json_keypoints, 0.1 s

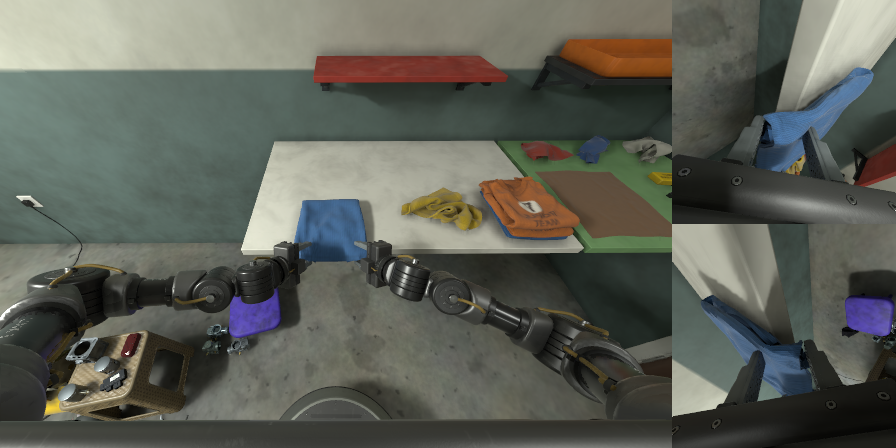R 530 -69 806, 71 45 -54, -61 -1 -80, 48. L 528 84 805, 72 -43 -55, 61 1 80, 48. Base. Head 0 49. Camera 128 0 1392, 66 0 -75, 0 -100 0
{"right": {"points": [444.8, -122.2, 871.1, 550.7, -68.4, 832.8, 509.5, -68.8, 778.7]}, "left": {"points": [441.9, 135.6, 870.5, 548.8, 84.4, 831.9, 507.9, 84.1, 778.1]}, "base": [0.0, 0.0, 0.000], "head": [-0.002, 0.849]}

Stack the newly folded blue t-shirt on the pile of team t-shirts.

{"right": {"points": [450.1, -122.2, 876.1, 552.8, -68.4, 833.7, 517.6, -68.8, 787.6]}, "left": {"points": [447.1, 135.6, 874.4, 551.0, 84.3, 831.8, 516.0, 84.1, 785.9]}}
